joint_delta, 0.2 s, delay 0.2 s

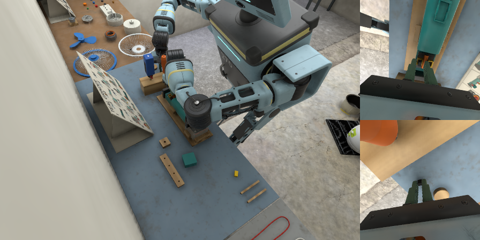R joints 101 79 -103 133 70 -73 -17, 325 -340 27, 0 0 -100, 96 -26 0, 11. L joints 101 -5 -91 97 -103 92 20, 342 -111 76, 0 0 -100, 99 15 0, 20. Torso joints 428. Base. Camera 633 588 861, -25 -54 -81, -92 39 3

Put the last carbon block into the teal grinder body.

R524512526519538465495498 L521512524525524521509505
